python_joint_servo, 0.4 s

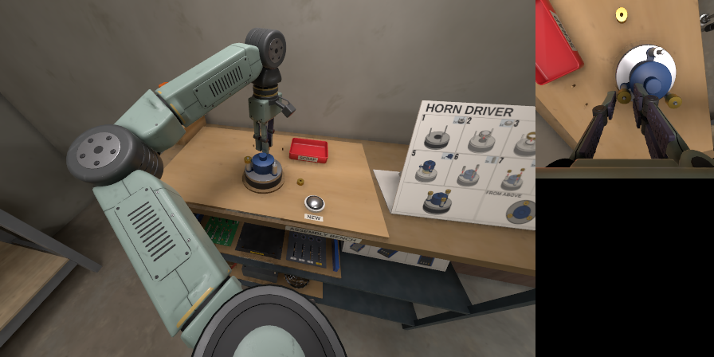R joints -52 109 71 93 69 107 77, 714 15 117, 0 0 -100, -82 57 0, 27. Torso joints 553. Base. Camera 237 1 436, 71 1 -70, 2 -100 0
arm.servo_j([-0.905, 1.895, 1.240, 1.632, 1.212, 1.865, 1.337])
arm.gripper.move(0.027)
torso.move(0.553)
base.move(0.000, 0.000, 0.000)

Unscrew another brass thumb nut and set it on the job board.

arm.servo_j([-0.908, 1.896, 1.243, 1.636, 1.211, 1.858, 2.228])
torso.move(0.554)
